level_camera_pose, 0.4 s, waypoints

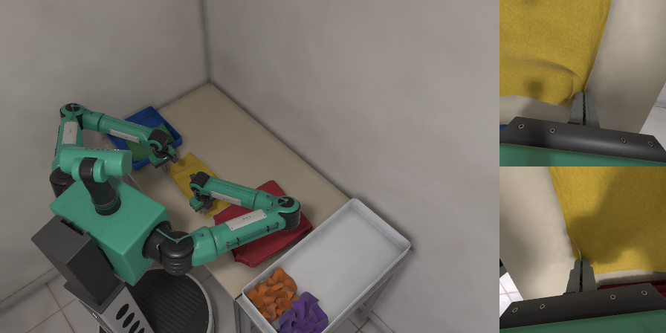R -195 1524 942, 0 100 0, 77 0 64, 2. L -392 1519 1166, 0 100 0, -76 1 -64, 2. Base. Camera 1543, 0 79 61, 100 0 0
R451881485500600500577500564002 L402880542500600500424501436002 B500500500

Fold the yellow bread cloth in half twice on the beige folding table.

R451881485500600500577500564001 L401877541500600500424500435000
